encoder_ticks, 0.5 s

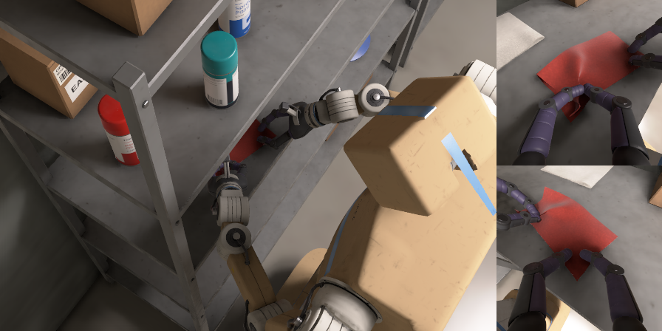R joints -3 20 -18 106 -26 -41 116, 429 -165 967, 66 38 -64, 50 -86 0, 11, tips 0 -19 146, 0 8 147. L joints 16 -2 -32 80 -22 -41 100, 460 -37 964, 52 -56 -64, -73 -68 0, 0, tips 0 13 145, 0 1 143. Torso joints 688. Camera 8 523 2578, 23 -34 -91, -83 -56 0
2018,2277,1847,3259,1747,1578,3367,11,0,-19,146,0,8,147,2227,2026,1684,2955,1799,1577,3184,0,0,13,145,0,1,143,688

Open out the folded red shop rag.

2142,2364,1877,3180,1468,1733,3453,52,0,-35,146,0,34,147,2227,2026,1684,2955,1800,1577,3183,1,0,5,142,0,9,139,688
